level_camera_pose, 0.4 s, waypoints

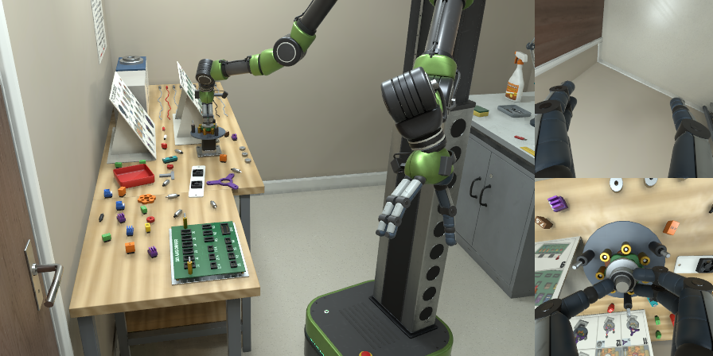R -237 720 2018, 0 100 0, 15 0 -99, 22, tips 0 -20 129, 12 19 131, -12 19 131. L 263 470 764, -15 88 -46, 87 33 35, 126, tips 0 75 145, 12 -74 147, -12 -74 147. Base. Camera 1654, 0 43 90, 100 -1 0
R441680755500600500515500401022t500500500i500500500m500500500 L566617441485588454587533535126t500500500i500500500m500500500 B500500500

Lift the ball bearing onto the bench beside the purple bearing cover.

R441678755500600500515500401019t500501499i500499499m500499499 L566617441485588455587533535126
